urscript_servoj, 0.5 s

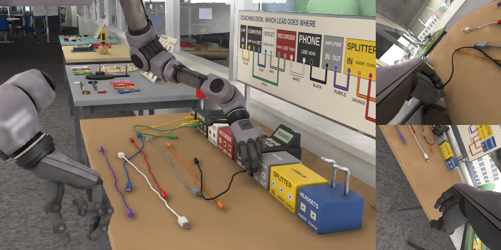R joints 6 11 100 37 -78 -78, 497 -278 928, 32 -18 -93, 29 95 -9, 29, tips 15 25 124, 22 69 125, 5 69 126, -11 40 67, -27 38 59. L joints -16 28 96 63 -37 -61, 406 355 841, 29 0 -96, -74 64 -23, 6, tips 17 -37 124, 21 -58 127, 5 -58 125, -12 -43 55, -28 -40 51. Torso joints 603. Base. Camera 1070 -681 1291, -63 73 -26, 76 65 0
servoj([0.1014, 0.1990, 1.7495, 0.6442, -1.3545, -1.3602]) # right
rq_move(178) # right
set_thumb([0.015, 0.025, 0.124]) # right
set_index([0.022, 0.069, 0.125]) # right
set_middle([0.005, 0.069, 0.126]) # right
set_ring([-0.011, 0.040, 0.067]) # right
set_little([-0.027, 0.038, 0.059]) # right
servoj([-0.2718, 0.4968, 1.6725, 1.1039, -0.6478, -1.0613]) # left
rq_move(239) # left
set_thumb([0.017, -0.037, 0.124]) # left
set_index([0.021, -0.058, 0.127]) # left
set_middle([0.005, -0.058, 0.125]) # left
set_ring([-0.012, -0.043, 0.055]) # left
set_little([-0.028, -0.040, 0.051]) # left
set_torso([0.603])
set_base([0.000, 0.000, 0.0000])

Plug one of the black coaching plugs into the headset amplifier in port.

servoj([0.1023, 0.1959, 1.7490, 0.6420, -1.3550, -1.3604]) # right
set_thumb([0.015, 0.024, 0.124]) # right
servoj([-0.2950, 0.4529, 1.6997, 0.9633, -0.5989, -0.9370]) # left
rq_move(255) # left
set_thumb([0.017, -0.041, 0.122]) # left
set_index([0.021, -0.056, 0.125]) # left
set_middle([0.005, -0.055, 0.124]) # left
set_ring([-0.012, -0.042, 0.056]) # left
set_little([-0.027, -0.040, 0.051]) # left
set_base([0.000, 0.000, 0.0006])
